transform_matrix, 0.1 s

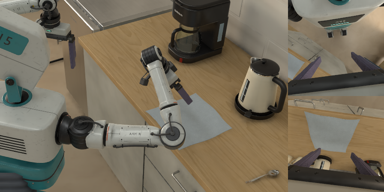R 418 -515 1019, 37 -39 -84, 72 69 0, 128. L 302 -45 1148, 0 0 -100, 0 100 0, 128. Camera -941 -681 2126, 75 17 -64, 25 -97 3
right matrix: -0.580 0.724 0.374 0.418 0.607 0.690 -0.394 -0.515 -0.543 -0.002 -0.839 1.019; gripper: 0.128
left matrix: -1.000 0.000 0.001 0.302 0.000 1.000 0.000 -0.045 -0.001 0.000 -1.000 1.148; gripper: 0.128

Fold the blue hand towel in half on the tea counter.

right matrix: -0.580 0.724 0.374 0.420 0.607 0.690 -0.394 -0.522 -0.543 -0.001 -0.840 1.015
left matrix: -0.999 0.026 0.030 0.307 0.026 1.000 -0.013 -0.052 -0.030 -0.012 -0.999 1.143; gripper: 0.122
